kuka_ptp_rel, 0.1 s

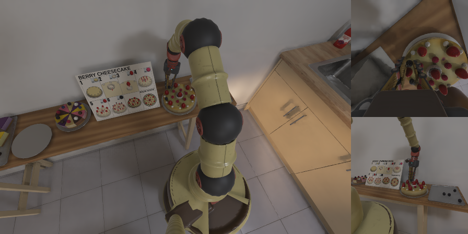R joints 17 28 28 76 11 52 18, 653 -149 89, -1 16 -99, -68 -73 -11, 21. Torso joints 250. Base. Camera 38 156 865, 43 -24 -87, -49 -87 0

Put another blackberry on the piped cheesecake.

PTP_REL {A1 -0.01, A2 0.10, A3 0.14, A4 0.04, A5 0.03, A6 -0.36, A7 -0.05}
GRIP(35.3)
